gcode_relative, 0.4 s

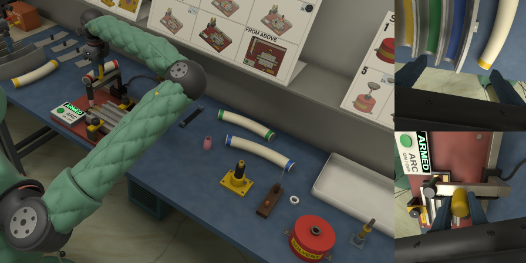R 621 154 203, 0 0 -100, 95 31 0, 28. L 507 652 166, 0 0 -100, 0 -100 0, 110. Camera -112 -808 992, 62 40 -68, 60 -79 8

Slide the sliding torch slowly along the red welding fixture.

T1 G91 G1 X0.0 Y-1.9 Z0.0 A0.0 B0.0 C0.0 S21.6
T2 G91 G1 X-0.1 Y0.0 Z0.0
